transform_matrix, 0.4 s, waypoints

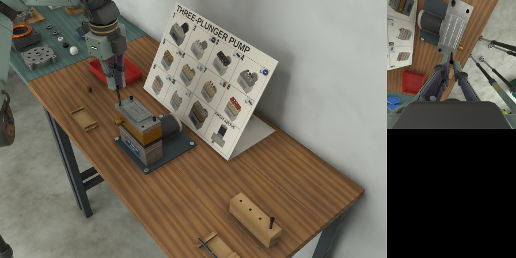R 542 -1 216, 0 0 -100, -91 -41 0, 9. Base. Camera 246 -791 826, 41 60 -69, 82 -57 -1
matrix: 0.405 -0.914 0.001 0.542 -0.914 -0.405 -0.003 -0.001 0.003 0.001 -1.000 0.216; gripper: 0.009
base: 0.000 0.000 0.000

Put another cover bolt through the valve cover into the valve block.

matrix: 0.405 -0.914 0.000 0.541 -0.914 -0.405 -0.003 0.000 0.003 0.001 -1.000 0.180; gripper: 0.006
